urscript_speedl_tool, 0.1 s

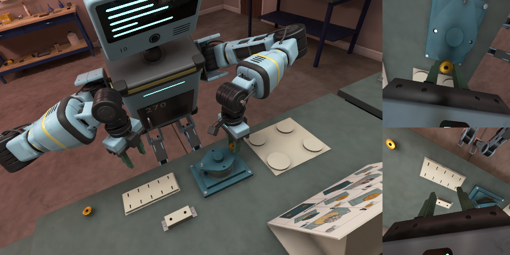R -259 483 424, 0 100 0, 49 0 87, 50. L 59 561 499, 0 100 0, -43 0 90, 31. Base. Camera 676, -11 67 74, 99 16 0

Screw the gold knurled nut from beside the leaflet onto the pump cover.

speedl(in_tool([0.000, 0.000, 0.000, 0.00, 0.00, 0.00]), a=5) # right
rq_move(139) # right
speedl(in_tool([0.000, 0.000, 0.000, 0.00, 0.00, 0.00]), a=5) # left
rq_move(255) # left
set_base([0.000, 0.000, 0.00])
